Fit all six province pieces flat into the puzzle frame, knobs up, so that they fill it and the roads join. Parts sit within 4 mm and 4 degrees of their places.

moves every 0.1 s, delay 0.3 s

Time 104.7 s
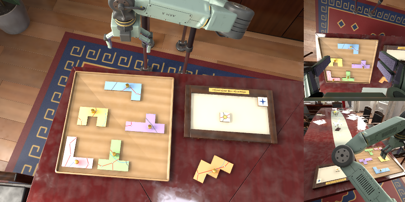C569 R483695373499600500600501497120e566669380

hold
B505499500
B518495500
B533490500
B544487500
B546487500
B538490500
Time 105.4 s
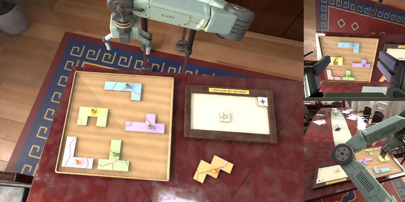C569 R482695369499600499600501497120e566669377

B523494500
hold
hold
hold
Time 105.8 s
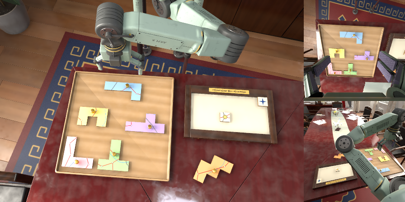C569 R476696351500600500600500497120e560669359

hold
hold
hold
R502508497500500500460
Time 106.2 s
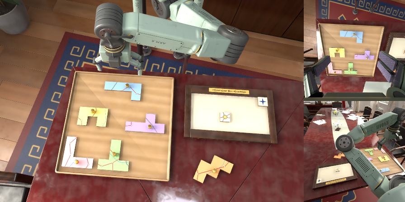C569 R476695351499600500600501497120e559669357

R505518493500500500460
R509530488500500500460e516505507
R511538485500501500460e519506509
R514544482500501500460
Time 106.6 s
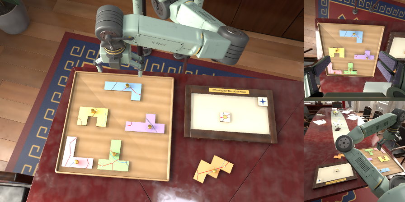C569 R476698350500600500600500497118e560669357

R514546481500501500460
R514548481500501500460
R515546481499501500460
R517540479499501500460
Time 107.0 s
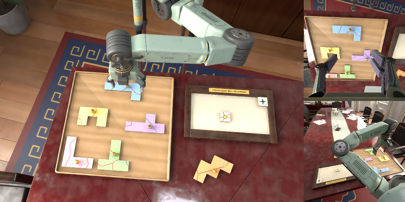C569 R481715343500600500600500496087e566675359

R520532475500501500466
R524522468
R527513464499501500500
R525513468
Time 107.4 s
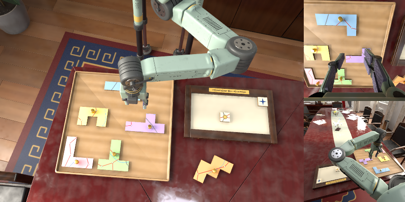C569 R488733334500600500600500494050e573687359

R519516476
R510516486
R503513494
R500508499
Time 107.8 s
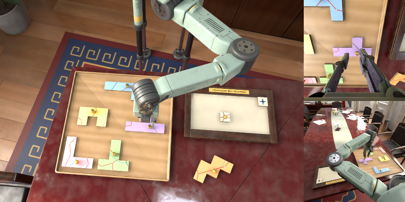C569 R499740321499600500600501493030e577693362

R499503500500500500500
hold
hold
hold
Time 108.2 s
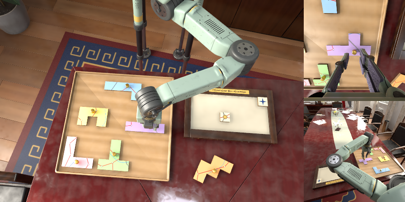C569 R500745318500600500600500493030e578696362

R500506500
R501513500
R500518500
R500518500
R500514501
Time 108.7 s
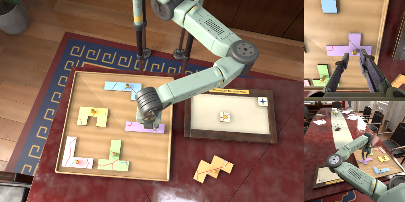C569 R500747318500600500600500493030e578696362

R501510501
R500505500
hold
hold
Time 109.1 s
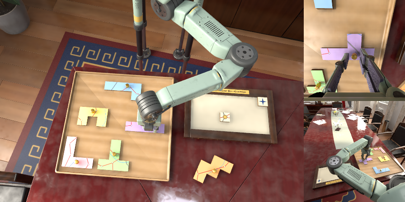C569 R500754318500600500600500493030e579700362

R500500500500500500478
hold
hold
hold
hold
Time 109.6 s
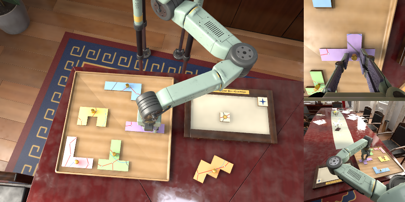C569 R500755318500600500600500493030e579701362

hold
hold
hold
R500499500
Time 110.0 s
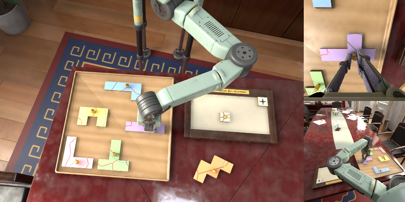C569 R500755318500600500600500493014e579701362

R500494500
R500488500
R500480501
R501474501
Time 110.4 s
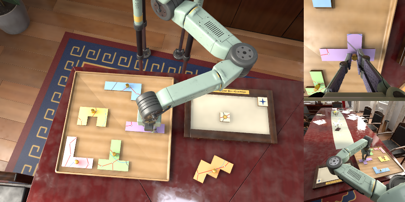C569 R500754318500600500600500493014e579700362

R503477501
R504485501
R503493501
hold
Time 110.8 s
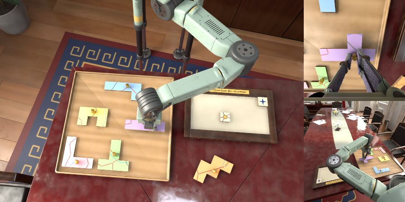C569 R500747318500600500600500493014e579696362

hold
R500500500
R501498500
R505492502500497500500
R510486505500492500500
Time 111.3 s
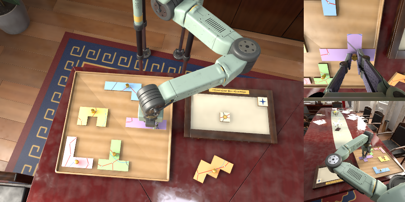C569 R502743319500600500600500493014e579694363

R517485508500481500500
R522488509500471500500
R524493510500465500500
R523496511500464500500
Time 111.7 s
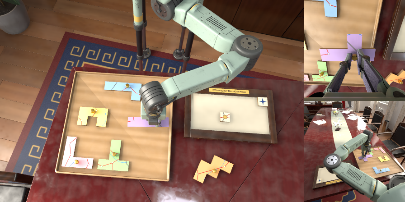C569 R505739320500600500600500501014e581693365

R522497510500464500500
R521498510501464500500
R522499510501464500500
R523499510500464500500
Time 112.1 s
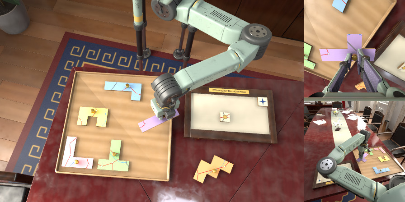C569 R515736324500600499586501551014e588689373

R522499510500465500500
R522499510500465500500
R523499511500463500500
R522499511500463500500
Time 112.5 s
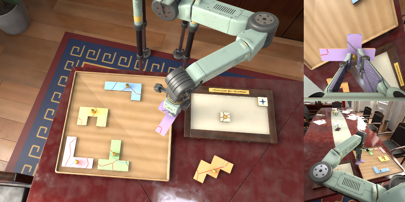C569 R524735329500600499548501588014e594686383

R522499511501464500500
R523500510501464500500
R522500510500465500500
R522501510500464500500
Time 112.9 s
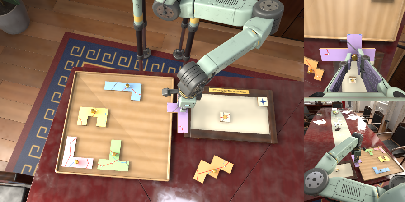C569 R533735333500600499496501600014e599682394

R522500511500464500500
R522500511500463500500
R522500510500464500500
R523501510500464500500
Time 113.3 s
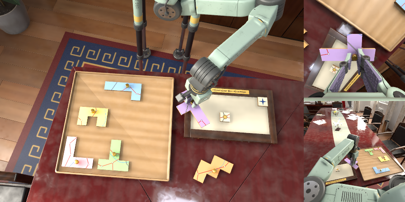C569 R543735338500600500446500584014e602679404

R523501510500464500500
R524503511500465499500
R528507512500472499500
R533511514500479500500
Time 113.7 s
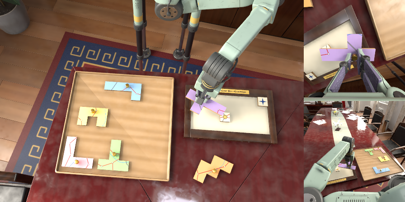C569 R553736342500600500410500544014e604675416

R527516512500489500500
R518520508
R509518504
R503513502500500500500
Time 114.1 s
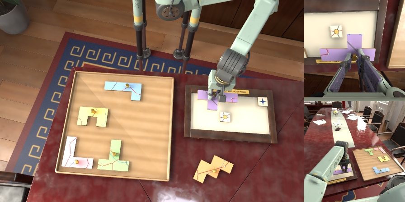C569 R565739348500600500400500508014e604673428

R500506500
R500502500
hold
hold
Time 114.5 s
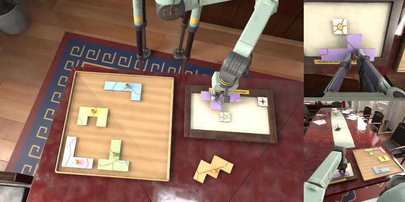C569 R568746349501600500400501507014e605677431

hold
R501502500
R502505501
R501508500
R500509499500501500500
R500508499
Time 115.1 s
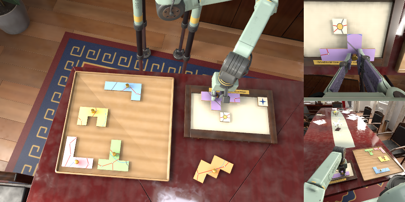C569 R569747349501600500400501507014e606677431

R501506500
R501505501
R500505501
R501503501
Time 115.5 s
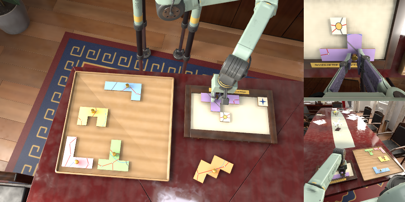C569 R569750349501600500400501507014e606679431

R501501501
R501501501
hold
hold
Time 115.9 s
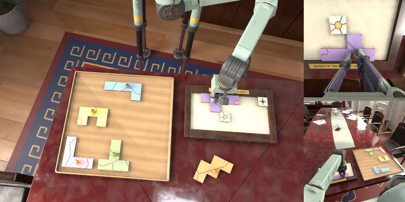C569 R569752349501600500400501508014e606680431

hold
hold
R500500501
hold
R499500500
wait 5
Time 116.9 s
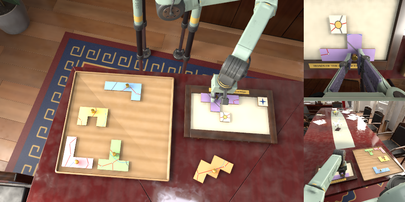C569 R569752350501600500400501507013e606680431

hold
R500500501500500500514
R500500501500500500510
R500500500
hold
R500496500
R500487499
R493476498
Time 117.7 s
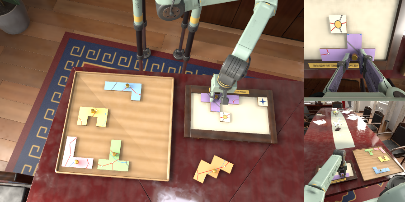C569 R569752350501600500400501507024e606680432

R482467497
R468468495500501500506e495486482
R456478494500502500500e499502469
R449488493501503500500e498504460
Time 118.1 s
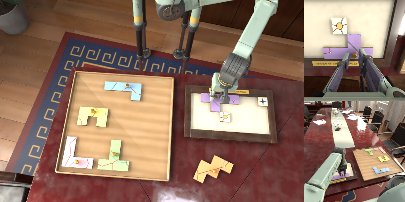C569 R568747349500600500400500507024e606677432

R447496493501503500500e493496457
R446500494500503500500e490494456
R446501495500504501500e491508452
R445502494500504501500e487509449
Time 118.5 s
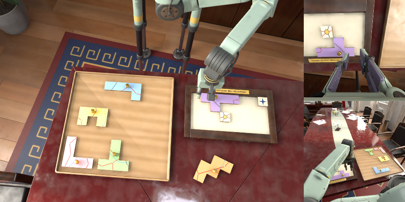C569 R551736347501600500401501510030e604675420

R445502493500503501500e480500450
R446501495500503500500
R446501496500504501500e471495454
R447500495500504501500e470509451
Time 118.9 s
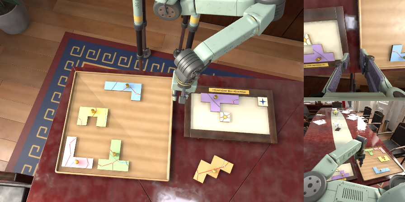C569 R528737344501600500401501515030e599675399

R446499495500504501500e466511451
R445499494499503501500e460503456
R443499494499504500500e454495460
R443500494500504500500
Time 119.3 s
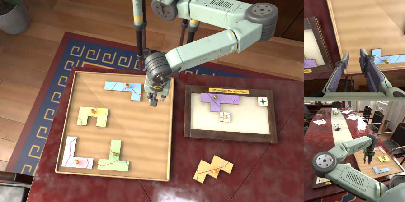C569 R505737342501600501402501520030e587674378

R444500494500504501500
R446501494500503501500
R445500494499503501500
R446503495499503501500
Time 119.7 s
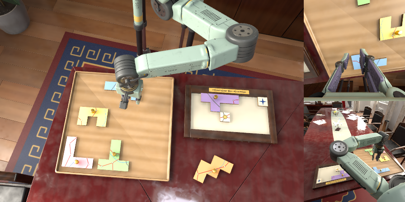C569 R481737339502600501403501526030e568674360

R447507495499503501500
R454513494500503501500
R466518495
R479520496
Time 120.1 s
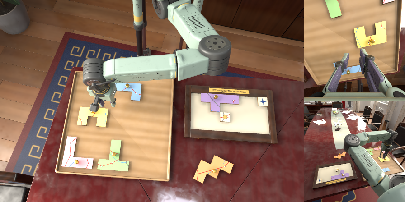C569 R457737337501600501405501530030e546673350

R491517498
R498511499
R501505499
R501502498
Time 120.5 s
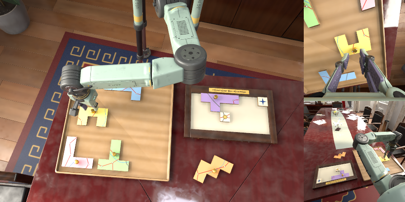C569 R441744335501600501406501533030e531677345

hold
hold
hold
R501505499
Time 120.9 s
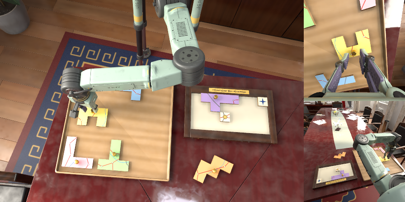C569 R441747335501600501405500533030e531678344

R501511498
R501515499
R501514500
R501511500
R501508500
